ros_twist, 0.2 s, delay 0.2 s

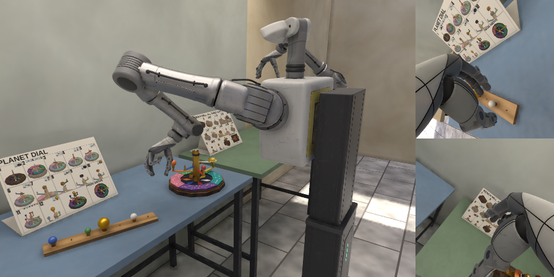R 408 -525 522, 0 0 -100, 100 0 0, 104, tips 9 -10 133, 25 112 135, 7 113 135, -11 113 131. L 506 242 173, -21 31 -93, -84 -54 1, 42, tips 14 -22 134, 26 -80 136, 7 -80 136, -11 -43 71. Base. Camera -329 1010 611, 58 -77 -26, -80 -60 -1

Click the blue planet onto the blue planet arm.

right_twist: {linear: {x: 0.000, y: 0.000, z: 0.000}, angular: {x: 0.00, y: 0.00, z: 0.00}}
right_gripper: {position: 0.104}
right_thumb: {thumb_x: 0.000, thumb_y: 0.000, thumb_z: 0.000}
right_index: {index_x: 0.000, index_y: 0.000, index_z: 0.000}
right_middle: {middle_x: 0.000, middle_y: 0.000, middle_z: 0.000}
right_ring: {ring_x: 0.000, ring_y: 0.000, ring_z: 0.000}
left_twist: {linear: {x: 0.070, y: 0.256, z: -0.033}, angular: {x: 0.03, y: -0.01, z: 0.11}}
left_gripper: {position: 0.042}
left_thumb: {thumb_x: 0.000, thumb_y: 0.000, thumb_z: 0.000}
left_index: {index_x: 0.000, index_y: 0.000, index_z: 0.000}
left_middle: {middle_x: 0.000, middle_y: 0.000, middle_z: 0.000}
left_ring: {ring_x: 0.000, ring_y: 0.000, ring_z: 0.000}
cmd_vel: {linear: {x: 0.000, y: 0.000}, angular: {z: 0.00}}
